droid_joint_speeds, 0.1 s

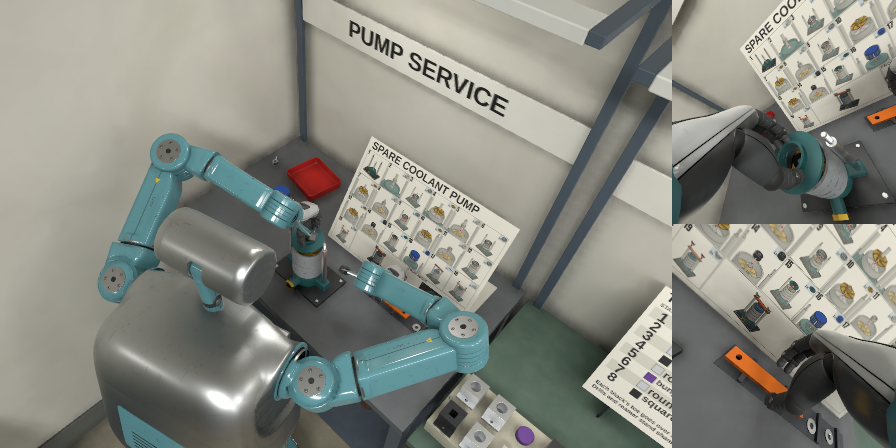R joints 121 52 -119 128 -129 75 -79, 509 -230 46, 0 0 -100, 96 -27 0, 42, tips 14 18 124, 24 75 125, 6 75 125. L joints 132 14 -98 112 80 -87 102, 478 3 189, 0 0 -100, -100 -8 0, 40, tips 15 -18 124, 23 -73 125, 6 -73 125. Torso joints 201. Base. Camera -255 -453 1240, 58 30 -76, 48 -88 3

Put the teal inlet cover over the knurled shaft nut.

[0.00, 0.00, 0.00, 0.00, 0.00, 0.00, 0.00, 0.57, 0.000, 0.000, 0.000, 0.000, 0.000, 0.000, 0.000, 0.000, 0.000, -0.07, 0.03, -0.04, 0.05, -0.10, 0.06, 0.06, 0.73, 0.000, 0.000, 0.000, 0.000, 0.000, 0.000, 0.000, 0.000, 0.000, 0.000, 0.000, 0.000, 0.00]
